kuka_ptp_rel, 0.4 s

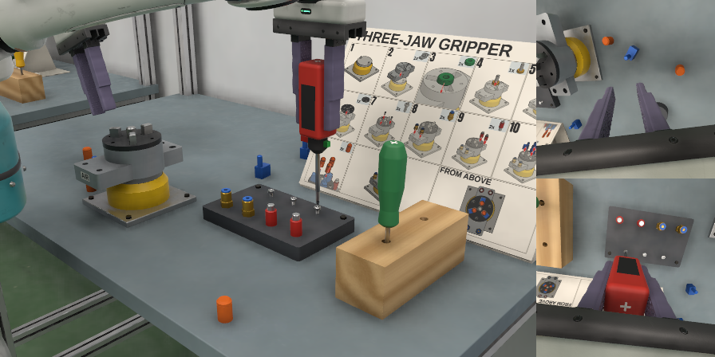R joints 100 29 -92 80 98 -95 36, 531 -159 173, 0 0 -100, -25 97 0, 42. L joints 79 88 -76 131 103 -76 56, 336 277 128, 9 -33 -94, -24 91 -34, 36. Torso joints 381. Base. Camera 53 -853 414, 46 81 -37, 86 -50 -3

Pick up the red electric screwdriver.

R: PTP_REL {A1 -0.26, A2 0.06, A3 -0.06, A4 0.29, A5 -0.18, A6 0.25, A7 0.21}
R: GRIP(31.8)
